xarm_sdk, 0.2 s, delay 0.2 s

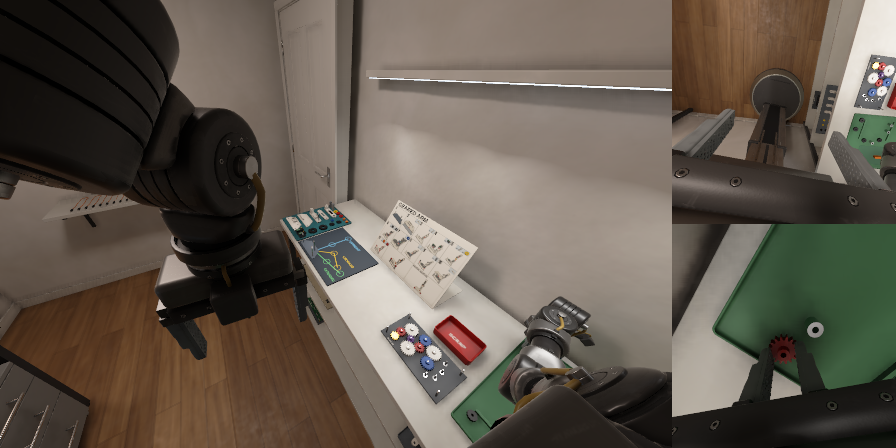R 227 -773 28, 0 0 -100, -85 53 0, 26. L 317 -1 537, 0 0 -100, 0 -100 0, 110. Base. Head -23 34. Camera 132 -35 799, 76 -32 -57, -39 -92 0
right.set_servo_cartesian([227.0, -773.2, 27.7, 179.9, -0.1, -122.0])
right.set_gripper_position(199)
left.set_servo_cartesian([316.6, -1.5, 536.6, 180.0, 0.1, 0.1])
left.set_gripper_position(850)
base.move(0.0, 0.0, 0.0)
head.move(-22.8, 34.4)

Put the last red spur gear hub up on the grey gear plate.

right.set_servo_cartesian([226.9, -774.1, 26.9, 180.0, -0.1, -122.5])
right.set_gripper_position(0)
left.set_servo_cartesian([316.4, -1.4, 536.6, 180.0, 0.0, 0.2])
base.move(-0.1, 0.0, 0.0)
